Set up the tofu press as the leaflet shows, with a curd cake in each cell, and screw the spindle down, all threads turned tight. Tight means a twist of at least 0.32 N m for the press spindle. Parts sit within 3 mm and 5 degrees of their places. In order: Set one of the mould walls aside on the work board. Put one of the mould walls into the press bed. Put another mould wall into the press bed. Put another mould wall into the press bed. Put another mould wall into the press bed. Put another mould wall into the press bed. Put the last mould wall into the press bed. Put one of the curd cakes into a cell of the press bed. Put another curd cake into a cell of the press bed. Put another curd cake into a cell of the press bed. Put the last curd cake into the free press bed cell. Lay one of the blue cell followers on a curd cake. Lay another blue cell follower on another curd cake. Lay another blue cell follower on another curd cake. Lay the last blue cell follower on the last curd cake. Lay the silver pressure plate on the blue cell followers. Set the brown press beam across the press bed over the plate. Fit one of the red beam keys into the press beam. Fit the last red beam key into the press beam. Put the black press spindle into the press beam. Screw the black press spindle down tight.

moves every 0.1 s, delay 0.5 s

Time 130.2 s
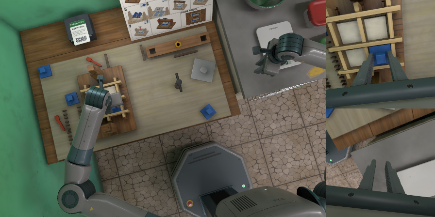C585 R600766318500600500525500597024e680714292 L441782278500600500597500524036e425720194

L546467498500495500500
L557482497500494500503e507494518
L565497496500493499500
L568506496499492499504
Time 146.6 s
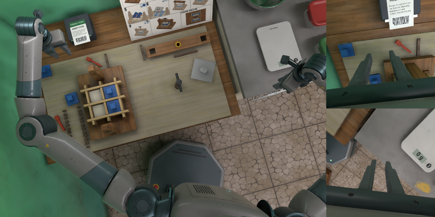C585 R621766300499600500566500575024e681714241 L386769333501600499596499527046e392711248

L470514490
L484506494
hold
hold
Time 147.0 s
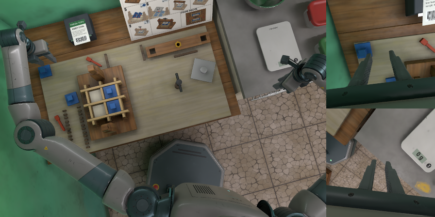C585 R621766300499600500566500575024e681714241 L366779327501600500596499527046e390713245

hold
hold
hold
hold
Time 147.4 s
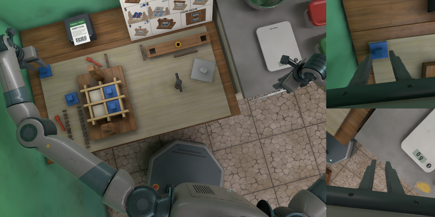C585 R621766300499600500566500575024e681714241 L354785324501600500596499528046e391715247

L502498499
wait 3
L502506497
L502515496
L501523496501500501500
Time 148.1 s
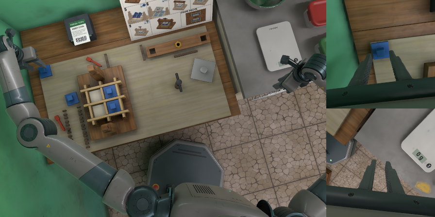C585 R621766300499600500566500575024e681714241 L353785323500600500596500528046e391715247

L501526497
L501523498
L501517499
L502509499
L501503499
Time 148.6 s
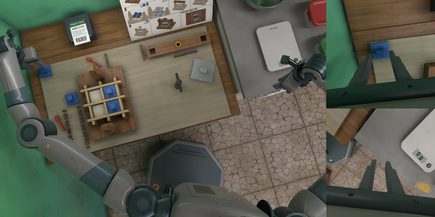C585 R621766300499600500566500575024e681714241 L353787323500600500596500528046e390716246

hold
L501499498500500500460
L501499498500500500460
L501499499500500500471
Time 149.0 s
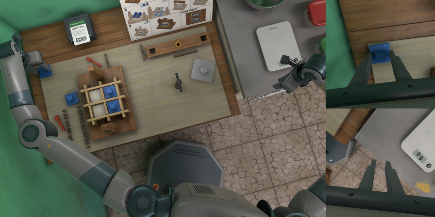C585 R621766300499600500566500575024e681714241 L353795323500600500596500528046e390719245

L501498499
hold
hold
L501487498
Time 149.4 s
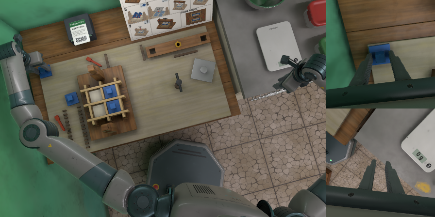C585 R621766300499600500566500575024e681714241 L353796323500600501596500528029e390719245

L501474498
L503456498
L507444499
L514437499
L523436499
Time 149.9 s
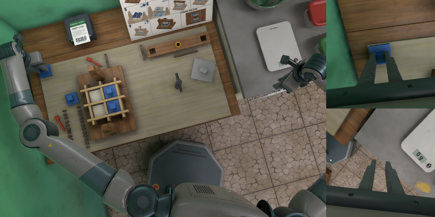C585 R621766300499600500566500575024e681714241 L353796323500600500596500528023e390720246

L535442498
L544449498e498486494
L553458498e498488495
L560465498
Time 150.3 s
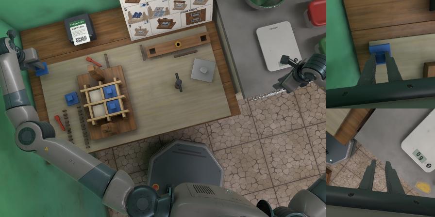C585 R621766300499600500566500575024e681714241 L354782323500600501596500527023e389716244

L564471498
L566474498
L566475498
L566476498
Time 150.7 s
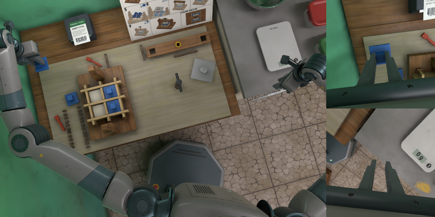C585 R621766300499600500566500575024e681714241 L365764323499600501596501528023e387710240

L567475498499500498500
L567476498e511494519
L567476498e513492522
L566476498
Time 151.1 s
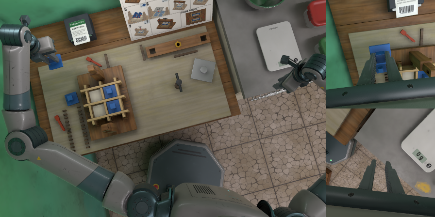C585 R621766300499600500566501575024e681714241 L386754322499600501596501528023e386708239

L565476498
L560478498e516486523
L548482498e513482517
L535487498e510481512
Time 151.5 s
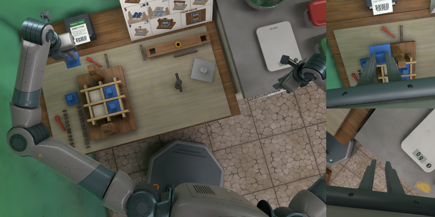C585 R621766300499600500566500575024e681714241 L407746322499600501596500528023e388707242

L520492498
hold
hold
hold
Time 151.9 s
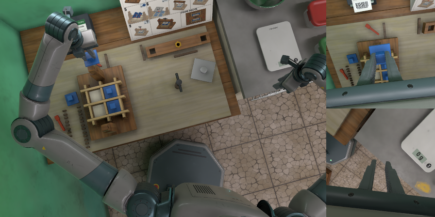C585 R621766300499600500566500575024e681714241 L428739322500600500596500528023e393703250

hold
hold
B500500501
B501497508
